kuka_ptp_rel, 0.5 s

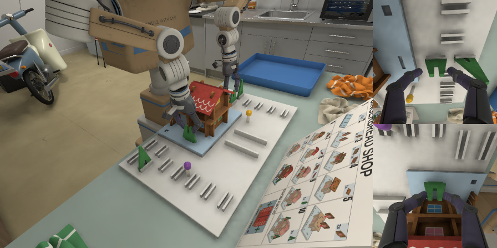R joints 105 39 -121 106 -57 9 -24, 381 -245 91, 0 18 -98, -100 0 1, 29, tips 0 -23 145, 0 23 146. L joints 100 1 -114 99 -66 -5 97, 379 81 77, 17 1 -99, 0 100 0, 52, tips 0 34 146, 0 -34 146. Torso joints 516. Base. Camera 736 -660 528, -52 60 -61, 78 62 -7

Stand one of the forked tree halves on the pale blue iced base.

R: PTP_REL {A1 -0.83, A2 -0.16, A3 -0.09, A4 -0.13, A5 0.45, A6 -0.71, A7 -0.06}
R: GRIP(14.2)
